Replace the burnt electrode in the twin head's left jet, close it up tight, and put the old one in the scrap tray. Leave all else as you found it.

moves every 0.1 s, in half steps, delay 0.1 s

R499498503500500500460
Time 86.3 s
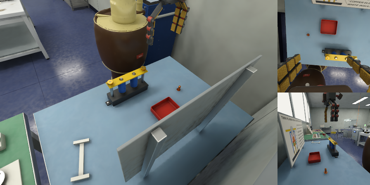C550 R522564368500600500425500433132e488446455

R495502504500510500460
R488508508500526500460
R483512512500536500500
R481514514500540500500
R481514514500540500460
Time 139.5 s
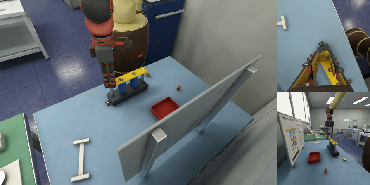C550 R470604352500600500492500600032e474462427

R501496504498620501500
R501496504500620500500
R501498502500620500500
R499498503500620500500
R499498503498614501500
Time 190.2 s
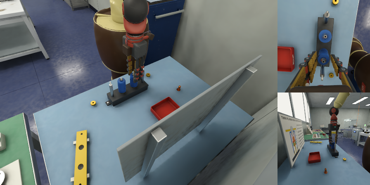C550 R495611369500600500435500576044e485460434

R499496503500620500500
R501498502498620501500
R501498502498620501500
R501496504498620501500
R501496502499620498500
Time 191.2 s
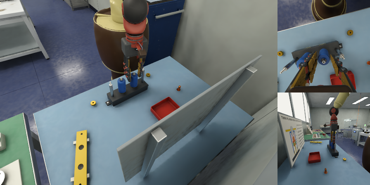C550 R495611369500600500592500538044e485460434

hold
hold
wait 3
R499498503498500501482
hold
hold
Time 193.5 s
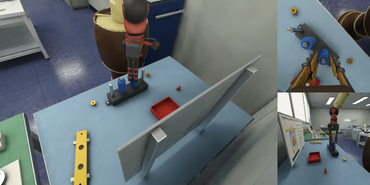C550 R495611369500600500505500600035e485460434

R501496504502380499500
R501496504502380499500
R501496504502380499500
R501496504500380500500
R501496504500380500500
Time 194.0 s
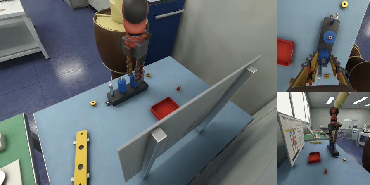C550 R495611369500600499416500554035e485460434

R501496504501380502500
R501496504501380502500
R501496504501380502500
R499496504501380502500
R499496504501380502500
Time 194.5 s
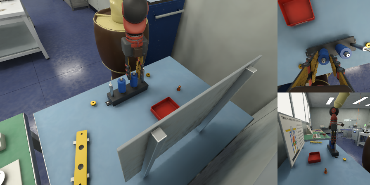C550 R495611369500600499411500455035e485460434

R499496504501380502500
R499496504501380502500
R499496504500380500500
R499496504500380500500
R499496504501380502500
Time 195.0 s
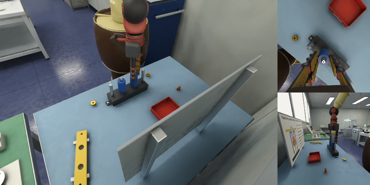C550 R495611369501600500494500400035e485460434

R499496504501380502500
R499496504500380500500
R499496504500380500500
R499496503500380500500
R499496503500380500500
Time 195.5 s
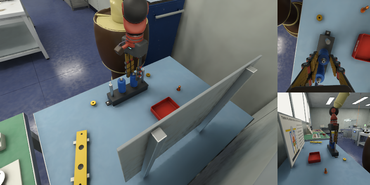C550 R495611369500600500583500444035e485460434

R501496502500404500515
R501496502500448500509
hold
hold
hold
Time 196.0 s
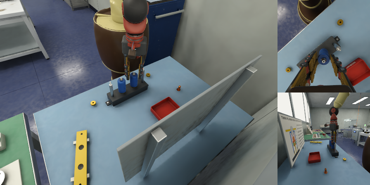C550 R495611369500600500600500495045e485460434

hold
R499498504498526501500
R499498504498570501500
R499496504500604500500
R501496502500618500500
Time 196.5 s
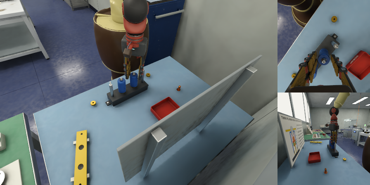C550 R495611369500600500594500465044e485460434

R501496502500620500500
R501498502500620500500
R501496502500620500500
R499496503500620500500
R499496503498620501500
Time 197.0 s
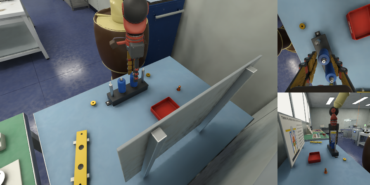C550 R495611369500600500518500402044e485460434

R499496503498620501500
R501498504500620500500
R501498504500620500500
R501498502500620500500
R501496502500620500500
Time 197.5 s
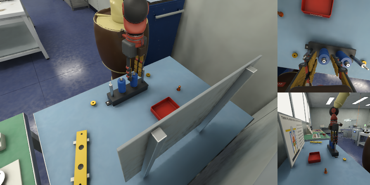C550 R495611369500600500424500435044e485460434

R499496503500620500500
R499496503500620500500
R501496502500620500500
R501496504498620501500
R501496504498618501500
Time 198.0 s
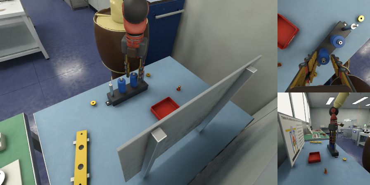C550 R495611369500600500403500523044e485460434

R499496504498618501500
R499496503499620498500
R501496502499620498500
R501496502500620500500
R501498502500620500500
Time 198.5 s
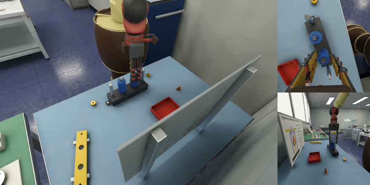C550 R495611369500600500481500598044e485460435

R501498502500620500500
R501498502498620501500
R501496502498620501500
R499496504498620501500
R499496504500596500500
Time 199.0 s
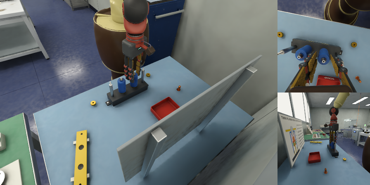C550 R495611369500600500568500574044e485460434

R501496502500550500500
R501496502500514500500
hold
hold
hold
R501498502500500500482
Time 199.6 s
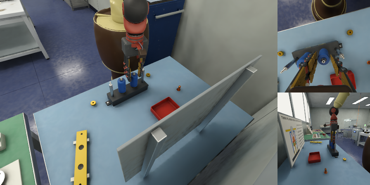C550 R495611369500600500592500538044e485460435

hold
Re505494490
hold
hold
hold
hold
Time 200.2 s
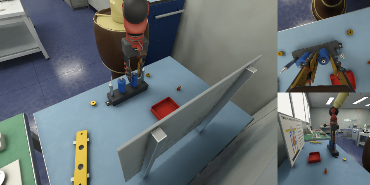C550 R495611369500600500592500538036e485460434

hold
hold
hold
R499496504500492500500
R499496504500454500500
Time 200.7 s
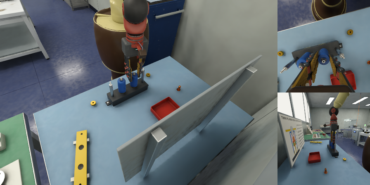C550 R495611369500600500592500538035e485460434

R499496504500410500500
R501496504500386500500
R501496504500380500500
R499496504500380500500
R499496504500380500500
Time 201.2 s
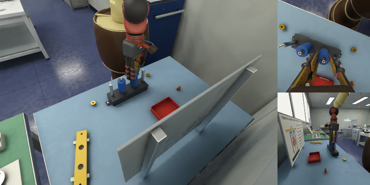C550 R495611369500600500545500589035e485460434

R499496504500380500500
R499496504500380500500
R499496503500380500500
R501496502502380499500
R501496502500380500500
